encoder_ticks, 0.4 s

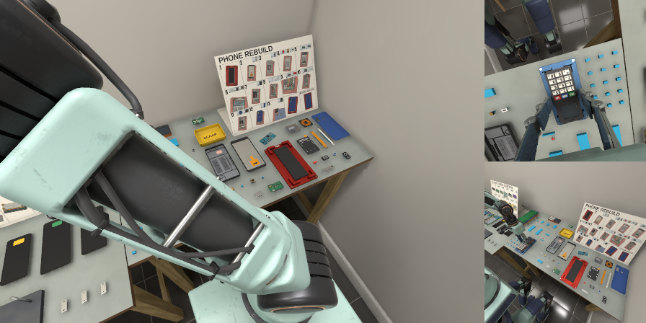R joints -65 32 -47 130 43 35 -13, 359 150 45, 0 0 -100, 2 100 0, 63. Torso joints 329. Base. Camera -12 101 659, 55 -28 -78, -45 -89 0
1306,2407,1515,3528,2532,2441,1899,63,329,0,0,2048

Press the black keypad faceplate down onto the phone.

1306,2408,1516,3527,2532,2442,1899,54,329,0,0,2048
